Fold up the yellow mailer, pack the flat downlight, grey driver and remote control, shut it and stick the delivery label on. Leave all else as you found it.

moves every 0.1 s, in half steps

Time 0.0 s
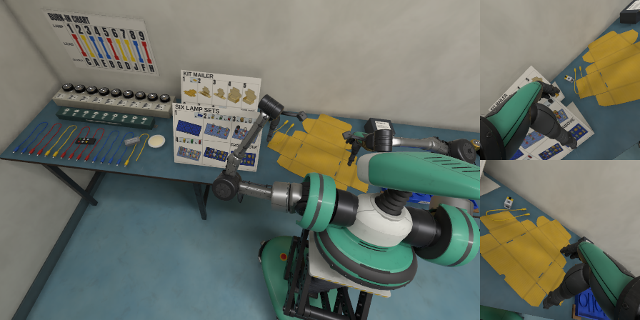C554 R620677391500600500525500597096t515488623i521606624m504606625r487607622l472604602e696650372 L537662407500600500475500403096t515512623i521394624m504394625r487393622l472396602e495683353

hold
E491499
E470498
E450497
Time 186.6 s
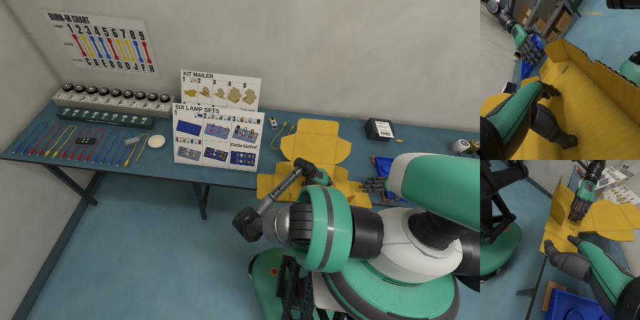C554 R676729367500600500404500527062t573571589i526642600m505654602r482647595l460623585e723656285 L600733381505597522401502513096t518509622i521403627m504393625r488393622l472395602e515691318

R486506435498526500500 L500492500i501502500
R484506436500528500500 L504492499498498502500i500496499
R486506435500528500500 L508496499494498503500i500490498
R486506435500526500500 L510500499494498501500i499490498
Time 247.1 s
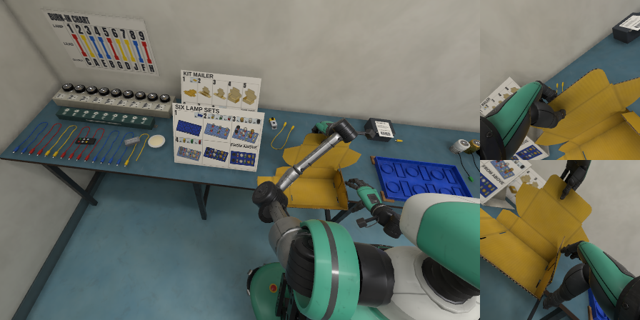C554 R625708356494591540487459590096t515488623i521606624m504606625r487607621l472605602e710671279 L594675403500600505494505400000t516456623i521444625m505442622r487443621l472442609e532671333

R500500500
hold
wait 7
Ri501498500
Ri501497501
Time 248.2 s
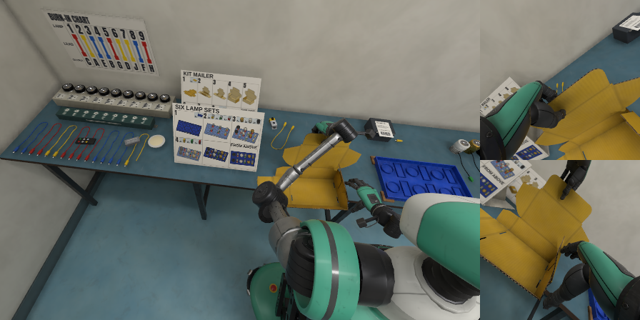C554 R625708356494591540487459590096t515488623i521605624m504606625r487607621l472605602e710671279 L594675403500600505494505400000t516456623i521444625m505442622r487443621l472442609e532671333

Ri500496501
Ri500494502
Ri500494502
Ri500494502
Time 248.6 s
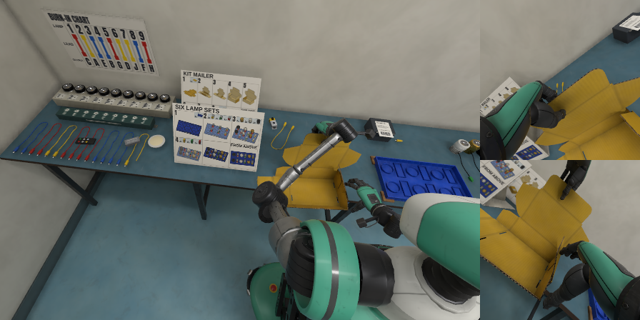C554 R625708356494591540487459590096t515488623i521600626m504606625r487607621l472605602e710671279 L594675403500600505494505400000t516456623i521444625m505442622r487443621l472442609e532671333

Ri500495501
Ri500496501
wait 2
Lt502479490i499521490m500503499r501504499
hold
Ri500499500
hold
R496502499502500500500i501500500e500496504
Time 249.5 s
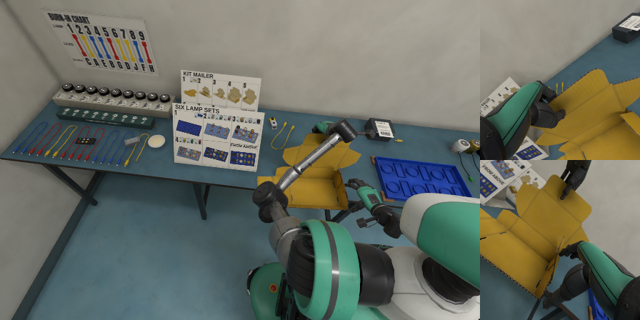C554 R625708356494591540487459590096t515488623i520596626m504606625r487607621l472605602e710671279 L594675403500600505493505400000t515456623i519444625m505442622r487443621l471442609e532671333

R492506497i501501500
R487508496504498500500 L501504494
R485510494504498501500 L500504486
R487508494504498501500 L501504478
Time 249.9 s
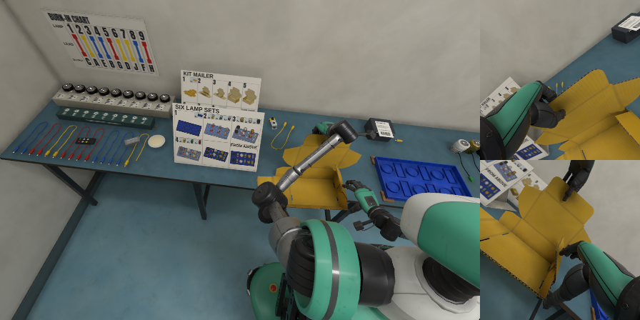C554 R623710355493590543487457589096t515488623i521598626m504606625r487607621l472605602e709672279 L594675401500600505493505400000t515456623i519444625m505442622r487443621l471442609e532671333

R487508494504498501500 L501504476
R487508496504500500500 L501506478
R490510497504500500500 L499506478
R490510499i501500500 L499506478
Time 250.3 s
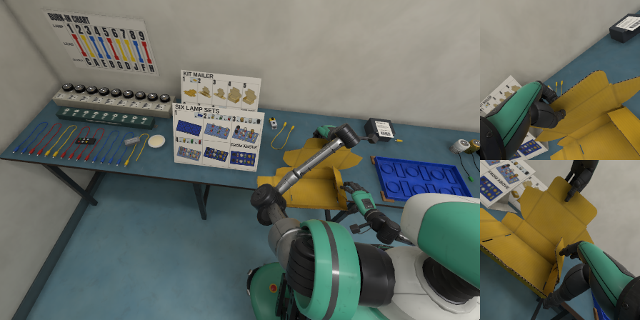C554 R621711354493589545487454588096t515488623i521599626m504606625r487607621l472605602e707674278 L594675397500600506494506400000t515456623i519444625m505443622r487443621l472443609e531673332

R492510501 L499506478
R492510501 L499506478
R492510501502500500500 L499506478
R492508503 L500506484
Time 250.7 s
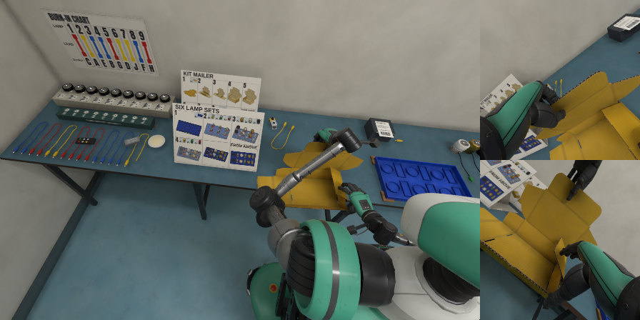C554 R619713354493588546487453587096t515488623i521599626m504606625r487607621l472605602e705676278 L594675393500600506494506400000t515456623i519444625m505443622r488444621l472443609e530674330

Lt504477489i500523489m500503498r500504498l501501500
Ri501499500 L500506498
R500500500
Li498520490r500502499
Ri501499500
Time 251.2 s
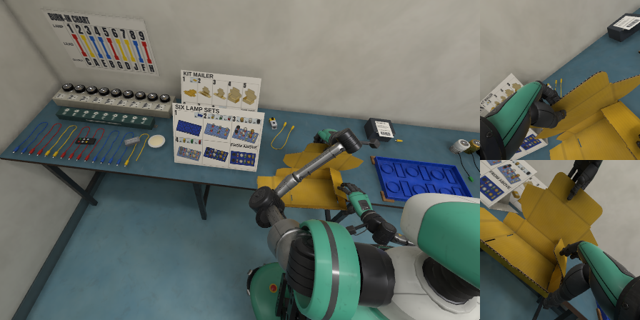C554 R619714354493588547487453587096t515488623i520599626m504606625r487607621l472605602e705676278 L594675392500600506494506400000t516456623i523445625m505443621r487444620l473444609e529674330

Ri501498501
Ri502497501
Lt502476488i497519491
hold
Li498520490
Li500522489r501503499
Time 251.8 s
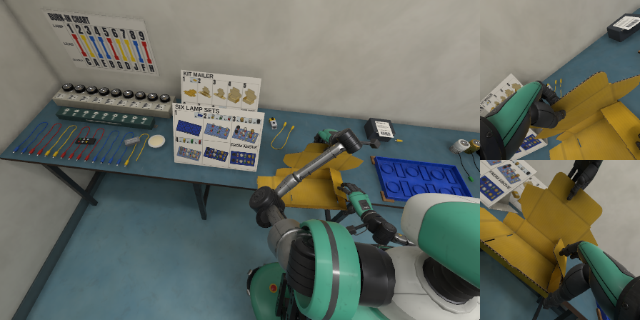C554 R619714354493588547487453587096t515488623i521598626m504606625r487607621l472605602e705676278 L594675392500600506494506400000t515456623i519444625m505443622r487444620l473444609e529674330

hold
Li498520490m500502499
hold
hold
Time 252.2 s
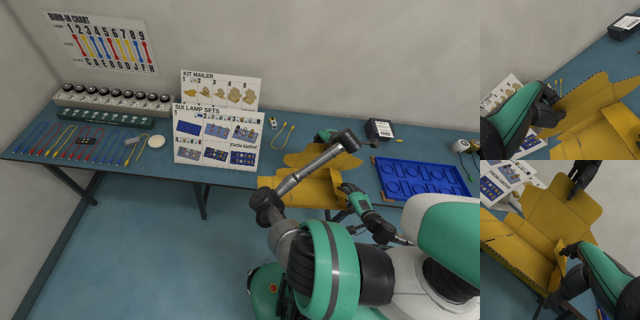C554 R619714354493588547487453587096t515488623i521598626m504606625r487607621l472605602e705676278 L594675392500600506494506400000t516456623i521444625m505443621r487444620l473444609e529674330

Li499521490
Ri501497500
Ri501497501
Ri501496501
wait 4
Ri500497500
hold
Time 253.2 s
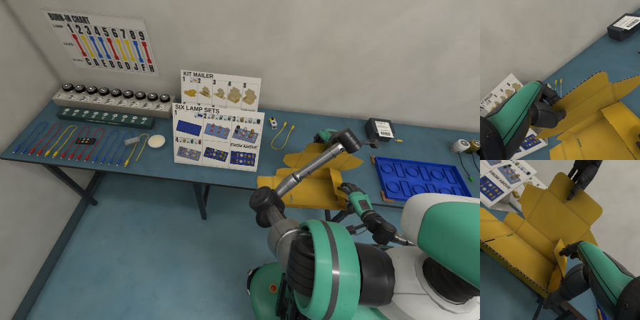C554 R619714354493588547487453587096t515488623i521597626m504606625r487607621l472605602e705676278 L594675392500600506494506400000t516456623i521444625m505443621r487444620l473444609e529674330

Ri500497501
hold
Ri501496501
hold
hold
hold
hold
hold
Ri501496501
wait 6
Ri501497500
hold
Ri501497501
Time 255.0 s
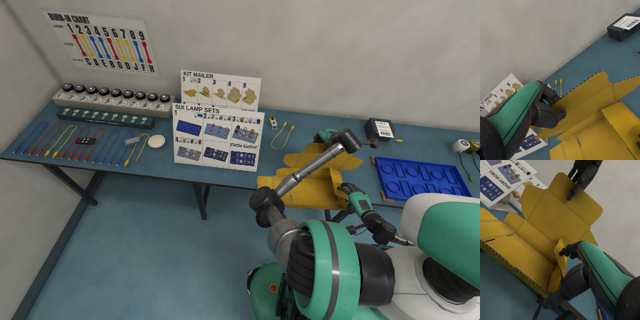C554 R619714354493588547487453587096t515488623i521597626m504606625r487607621l472605602e705676278 L594675392500600506494506400000t516456623i521444625m505443621r487444620l473444609e529674330

hold
Ri500496501
hold
Lm500501500
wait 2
Ri501497500
hold
Ri501497501
hold
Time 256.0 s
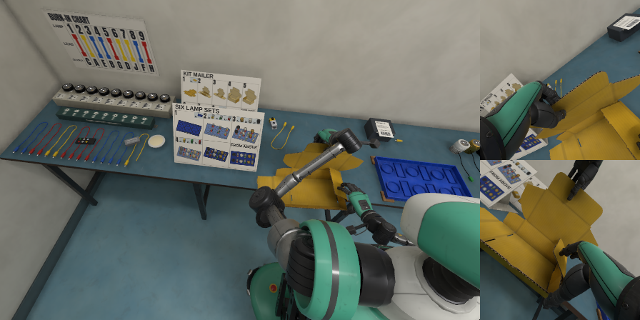C554 R619714354493588547487453587096t515488623i521597626m504606625r487607621l472605602e705676278 L594675392500600506494506400000t516456623i521444625m505443622r487444620l473444609e529674330

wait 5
Ri501498500
hold
hold
hold
Ri500497501
R497502504t500510502i500494501m500494501r500494500l500497502
R493504509t500516501i500491499m500489500r500489500l500492504
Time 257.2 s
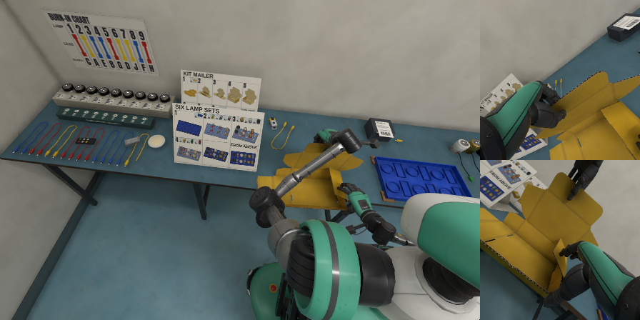C554 R619714355493588547487453587096t515490623i520596626m504604625r487605621l472604602e705677279 L594675392500600506494506400000t516456623i521444625m505443622r487444621l473444609e529674330

R492506513498500496500t500515501m500488500r500488500l500492504
R492508517t500499500i501499499m500489500r500488500l500493503
R492508517498498496500i501497500m500495500r500495500l500494503
R492508517500498496500t500497500i501499500m499500500r500496500l501494502
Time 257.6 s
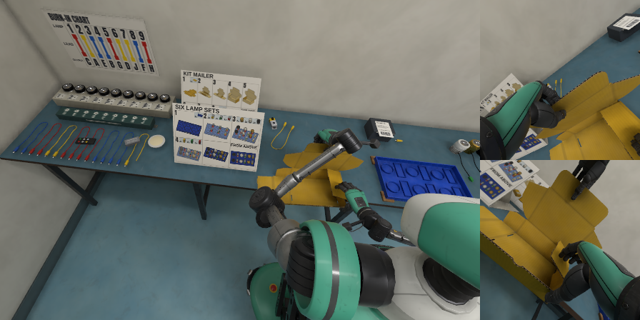C554 R617715358495589546485454587080t515496624i520591625m504590625r487590621l472593608e702678281 L594675392500600506494506400000t516456623i521444625m505443622r487444621l473444609e529674330

R490510517499500494500t501521501i500489501m500498500l501497501
R490512517497500494500t502541497i500481500m500493500r500496500l500496501
R490512515495500495500t503554490i500472498m500488499
R491508511493500493500t503536491i500481498m500492499
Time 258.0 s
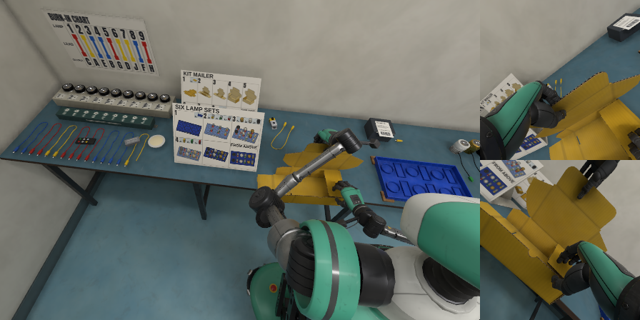C554 R615717360498589545484455588035t516530623i520575625m504584625r487587621l472588609e699680284 L594675392500600506494506400000t516456623i521444625m505443622r487444621l473444609e529674330

R493504507491502491500t502524490i500480495m500483497r500496500l500496500
R491504505489502491500t500506497i500487497m500486498r500491500l500491500 Lt502476489i498522489r500503498
R491508505489500489500t499496502i501492499m500492500r500486500l500487500
R491512507489500489500t499489504i501498501m500501502r500484500l500485500
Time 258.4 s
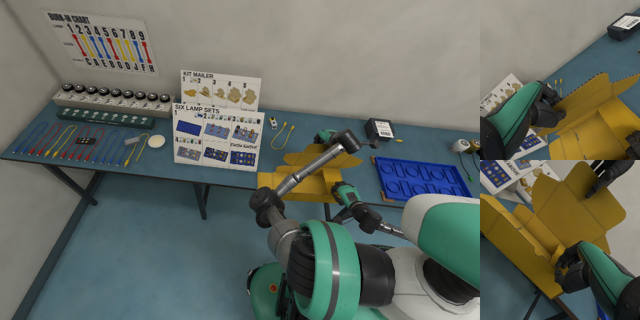C554 R613717361505592538482463591009t516541619i520561623m504568624r487574622l472576609e696681288 L594675392500600506494505400000t516457623i522445625m505443622r487444620l473444609e529674330

R495510507491500491500t499485505i501505502m500504502
Rt500488503i500505502m500502501r500495500
Rt500488502i500511501m500502500r500505500l500506500
R500500500t500486501i500517500m500508500r500512500l500512500 L500500500500500500500
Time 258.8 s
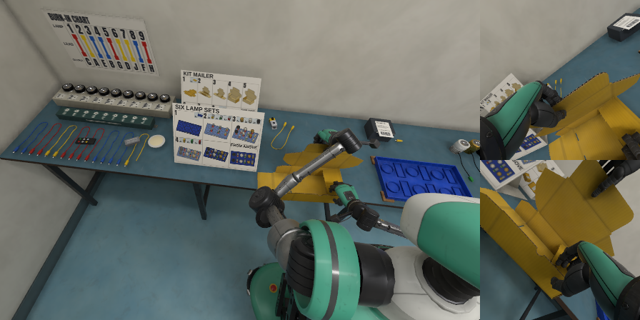C554 R613718362508593535481467592028t515526624i521568625m504571625r487568622l472570609e694682290 L594675392500600505494505400000t516457624i522445625m505443622r487444620l473444609e529674330

Rt500483501i500520500m500515501r500516500l500516500
Rt500484500i500515500m500521500r500515500l501513500
Ri500507500m500518500r500510500l501507500
Rm500512499 Lt501475488m500502500r501502499l500501500
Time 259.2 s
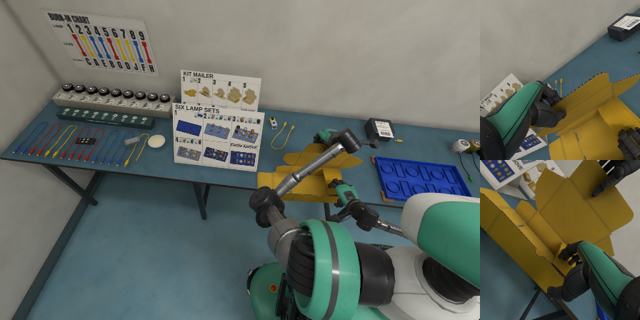C554 R613718362508593535481466592070t515507624i521588625m504594625r487588622l473588610e694682290 L594675392500600506494506400000t516457624i522444625m505443622r487444620l473444609e529674330

Rm500499500l500502499
Rm500493500
Rm500493501
hold
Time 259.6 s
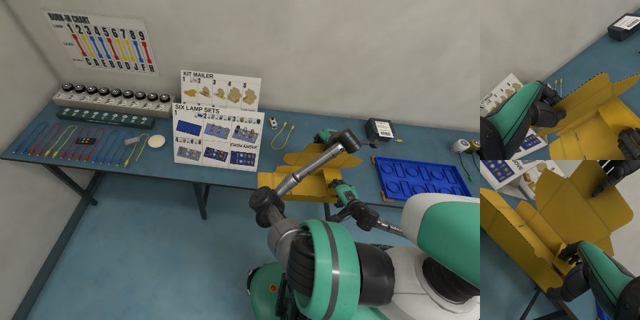C554 R613718362508593536481466592068t515506624i521588625m504589625r487588622l473587610e694682290 L594675392500600506494506400000t516456624i522444625m505443622r488444620l473445609e529674330

hold
Rm500499500
hold
R500498504494498499500 L502500502
R501492508482496498500 L500500504
R503488510471492498500m500499500 L501500506
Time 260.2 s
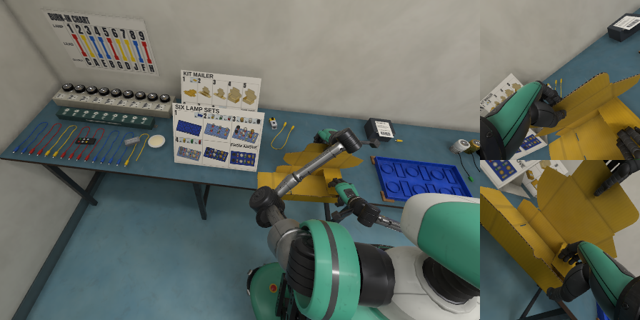C554 R613717362508596528479474594068t515506624i521588625m504588625r487588622l473587610e694681291 L594675392500600506494506400000t516457624i522444625m505443623r488444620l473445609e530674330

R503486512469492498500 L501500508
R503488512471490498500 L501500508
R505490511473488497500 L501500506
R507490511477482497500 L501500506
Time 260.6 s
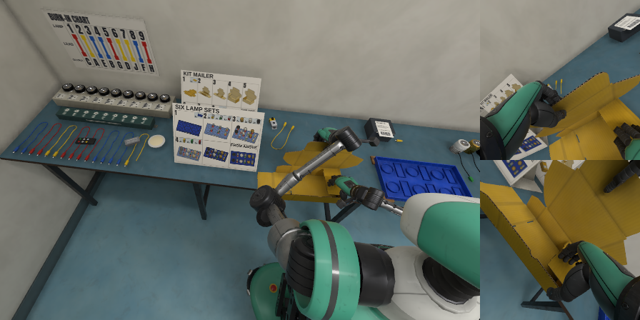C554 R614715364508599509470494595067t515506624i521588625m504587625r487588622l473587610e693677297 L594675394500600505494505400000t516457624i522445625m505443623r488444620l473445609e530674331

R507490511483476496500 L501500506m500502499r500501500l500499500
R509494511485474496500m500501500
R509496511488472498500 L500502502
R509494511488472498500
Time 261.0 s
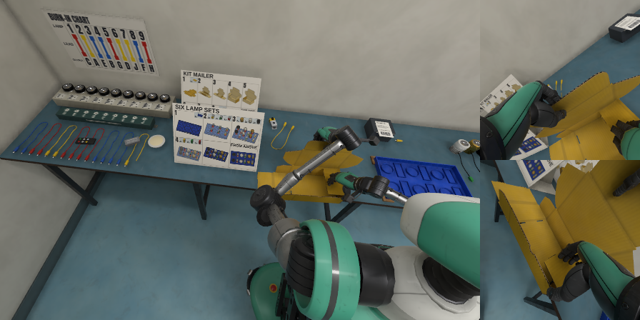C554 R616714366510599500452505587068t515506624i521588625m504588625r487588622l473587610e695672301 L594675395500600506494506400000t516456624i522444625m505443622r488443620l473444609e530674331

R509494511488472498500
R510496513490472499500
R510498513496470500500
R509500511498470500500e511480507
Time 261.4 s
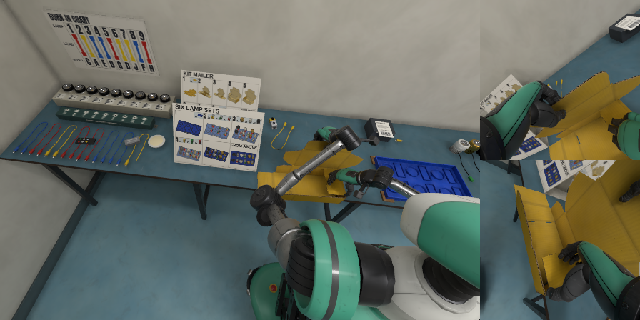C554 R617713368511599497436510576068t515506624i521588625m504588625r487588622l473587610e697669303 L594675395500600506494506400000t516456624i522444625m505443622r488443620l473444609e530674331

R509502511500470502500
R509502511500470502500
R510502513500470502500i500500501
R510502513500470502500
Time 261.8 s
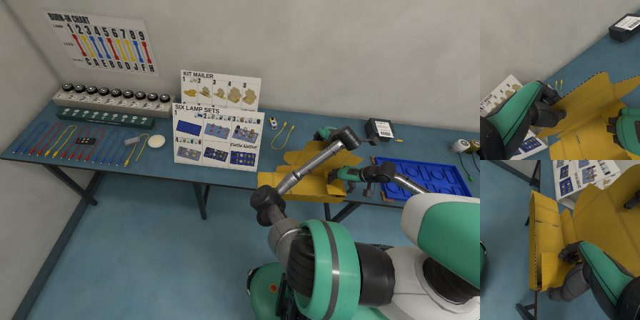C554 R619713371510599500419509558068t515506624i521588626m504588625r487588622l473587610e699665304 L594675394500600506494506400000t516456624i522444625m505443622r488443620l473444609e530674331

R508500513500470504500
R510500513500470504500
R510502513503470506500
R508506513503472510500 Li497523488m500503498r500502499l500501500
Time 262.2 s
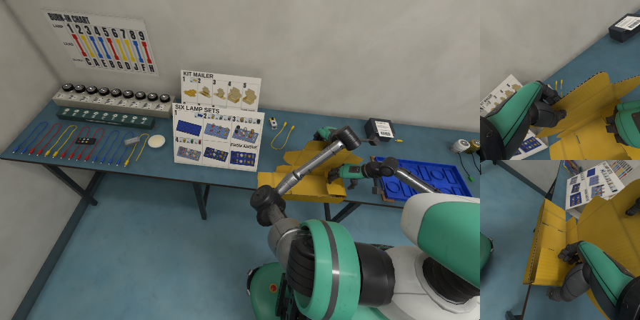C554 R621713374506600503408504539068t515506624i521589626m504588625r487588622l473587610e699664305 L594675394500600506494506400000t516456624i522444625m505443622r488443620l473444609e530674331

R507508511503472512500i500499499
R507508511504474514500
R508508513504474516500
R506508513504474516500
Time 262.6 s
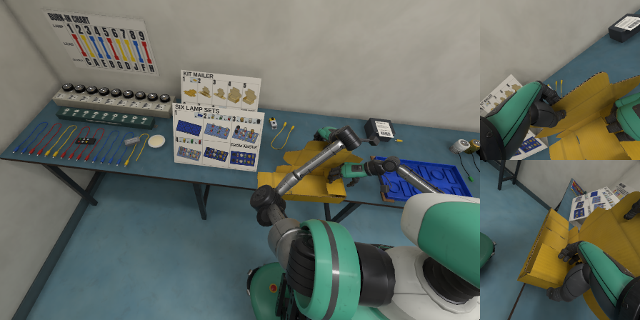C554 R622715376494600506402493520068t515506624i521588625m504588625r487588622l473587610e698666304 L594675394500600506494506400000t516456623i521444625m504443622r487444620l473444609e530674331

R505510511504478518500
R505512509503482522500
R505516507503486526500
R502514504503490522500
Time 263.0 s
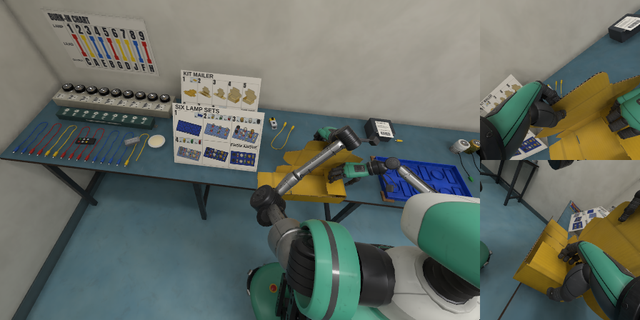C554 R622717378477597507403477507068t515506624i521588625m504588625r487588622l473587610e696669303 L594675394500600506494506400000t515456623i521444625m504443622r487444620l473444609e530674331

R502508502
hold
hold
R502504500t500504500i500496500m500497500r500497500l499501499
R504508501498500496500t500510500i500490500m500492500r500492500l499496499
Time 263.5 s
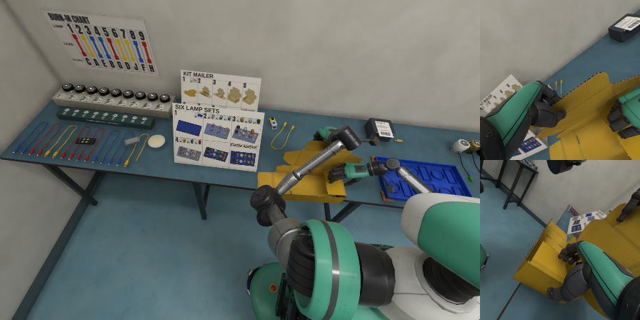C554 R622718378475596507404474506067t515506624i521587625m504589625r487588622l473586610e695670303 L594675394500600506494506400000t516456623i521444625m504443622r487444620l473444609e530674331

R506510501497502492500t500513500i500487500m500488500r500488500l499493499
R506508501497502492500t500512500i500488500m500488500r500488500l500493499
R508510501497500494500t500509500i500489500m500488500r500493500l500491499
R506510501497500494500t500501500i500499500m500501500r500498500l500497500
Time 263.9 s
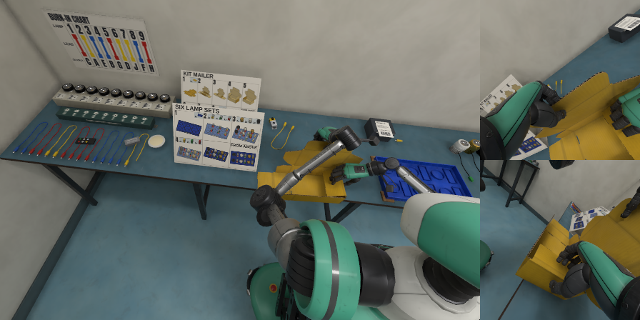C554 R624720378479598505403478507040t515521624i521575625m504577626r487574622l473577609e695670304 L594675394500600506494506400000t516456623i521444625m504443622r487444620l473444609e530674331

R504514501497500492500t500501499i500500499m500502499
R502514500499500488500t500506499i500495499m500497499r500499500l500501500
R500516500499500488500r500495500l500496500
R498516502497498488500t500504500
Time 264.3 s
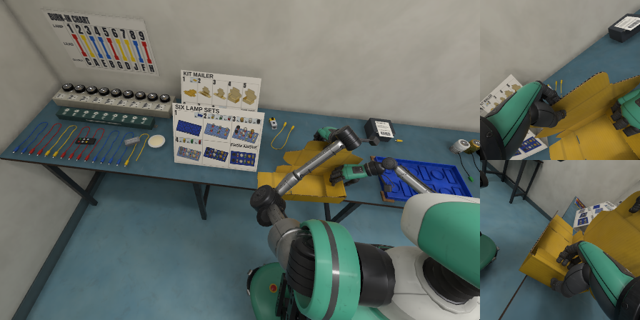C554 R624722378485599504401485507034t515526623i521573625m504575625r487572622l473575609e694669305 L594675394500600506494506400000t516456623i521444625m504443622r487444620l473444609e530674331

R498516502496498486500t500502500m500498500r500496500l500496500
R498516500496498486500t500503500i500497500m500498500r500499500l500497500
R498518500497500488500
R498516498497500488500t500503499i500497500m500498500r500499500l500498500
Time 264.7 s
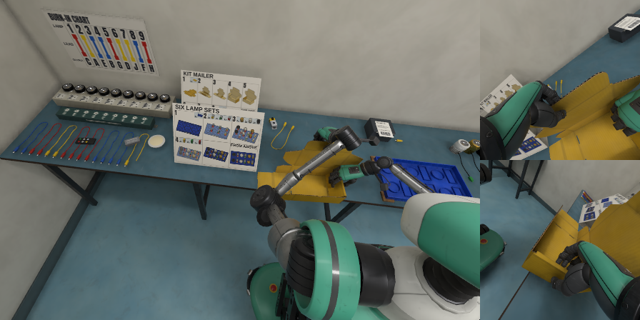C554 R625725378494600501400494506029t515527624i521570625m504572625r487569622l472570609e692669308 L594675394500600506494506400000t516456623i521444625m504443622r487444620l473444609e530674331

Rt500504499i499497500m500498500l500498500 Lm500502499r500501500
Rt500505499i499496500m500498500
Rt501507499m500498500r500499500
Rt501508498i500495499r500498500l500499500
